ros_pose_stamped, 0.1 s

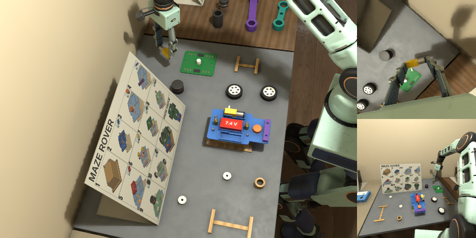R 662 -43 95, 4 8 -100, 90 -44 0, 62. Base. Camera 148 757 1140, 28 -44 -85, -90 -42 -8
pose: {position: {x: 0.6625, y: -0.0433, z: 0.0945}, orientation: {x: -0.847, y: -0.530, z: -0.040, w: 0.023}}
gripper: {position: 0.0616}
base: {forward: 0.0000, left: 0.0000, turn_left: 0.000}

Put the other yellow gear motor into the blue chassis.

pose: {position: {x: 0.6339, y: -0.0307, z: 0.1165}, orientation: {x: -0.884, y: -0.466, z: -0.038, w: 0.021}}
gripper: {position: 0.0530}
base: {forward: -0.0002, left: 0.0000, turn_left: 0.000}
